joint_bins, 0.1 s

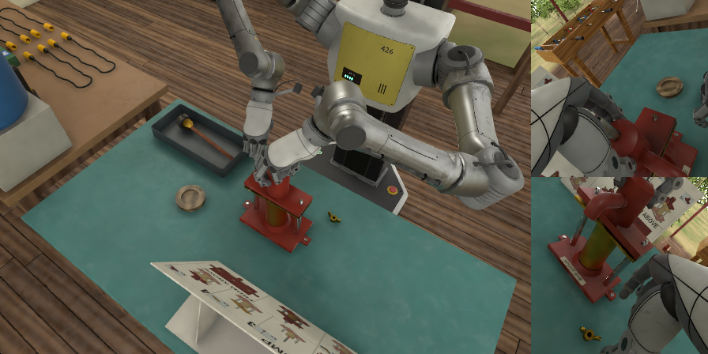R joints 128 58 -123 121 -106 36 -103, 532 -104 110, 0 0 -100, 93 36 0, 46, tips 12 9 133, 16 94 135, 7 47 80, -11 43 71. L joints 81 45 -46 90 -102 80 -152, 634 20 214, -6 -8 -99, -83 55 1, 43, tips 14 -21 134, 26 -80 136, 7 -80 136, -11 -47 60. Torso joints 531. Base. Camera 1078 298 878, -50 -36 -79, -59 81 1

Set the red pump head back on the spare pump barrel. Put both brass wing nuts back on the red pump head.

128 128 128 128 128 128 128 112 128 128 128 128 128 128 128 128 128 128 128 128 127 128 128 128 127 127 128 69 128 128 128 128 128 128 128 128 128 128 128 128 128 128 128 128
